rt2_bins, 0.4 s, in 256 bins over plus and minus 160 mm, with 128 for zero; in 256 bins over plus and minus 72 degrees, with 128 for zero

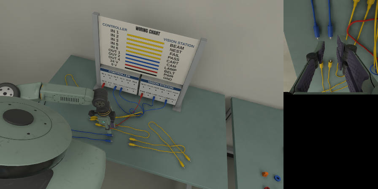R 518 -77 81, 2 -17 -98, 99 12 0, 24. Base. Camera -31 -281 1041, 66 8 -75, 25 -96 12

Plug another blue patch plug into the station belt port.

0 128 130 124 128 128 128 203 128 128 128
